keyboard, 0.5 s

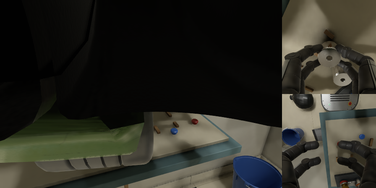R 223 199 446, 0 100 0, -97 0 -24, 35, tips 19 -26 131, 18 25 131, -18 24 130, -18 -25 131. L -65 285 441, 0 100 0, -81 0 59, 25, tips 20 20 145, 18 -21 145, -18 -23 146, -18 23 146. Base. Camera 336, -1 41 91, 100 3 0

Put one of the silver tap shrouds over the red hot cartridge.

L> d7 r38 w13 x13 thumb 0 6 2 index 0 -10 5 middle 0 -9 4 ring 0 10 4
